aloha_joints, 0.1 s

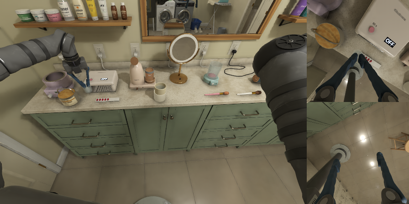R joints 101 -8 68 106 18 140 22, 351 -531 309, 0 0 -100, 0 -100 0, 124. L joints 99 59 -101 75 -120 101 -158, 603 499 123, 8 6 -99, 62 -79 0, 4. Camera 100 13 568, 69 12 -71, 17 -99 0
[1.724, 1.030, -1.771, 1.300, -2.102, 1.761, -2.753, 0.03, 1.767, -0.132, 1.179, 1.853, 0.307, 2.448, 0.383, 1.00]

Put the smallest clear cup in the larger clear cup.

[1.780, 0.940, -1.766, 1.341, -2.116, 1.847, -2.669, 0.06, 1.768, -0.131, 1.180, 1.852, 0.307, 2.448, 0.383, 1.00]
